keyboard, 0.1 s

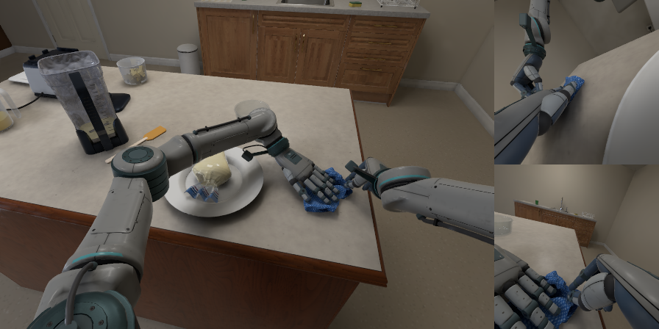R 265 477 452, -28 89 35, 56 -15 82, 0, tips 16 42 124, 22 55 121, 6 38 87, -8 31 78, -18 33 70. L 146 546 468, 19 97 -16, -73 25 63, 27, tips 56 -104 74, 27 -141 91, 4 -150 97, -18 -143 91, -39 -121 81. Camera 1419, 0 68 74, 100 0 0

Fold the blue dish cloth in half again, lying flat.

R> s1 i1 e1 L> x2
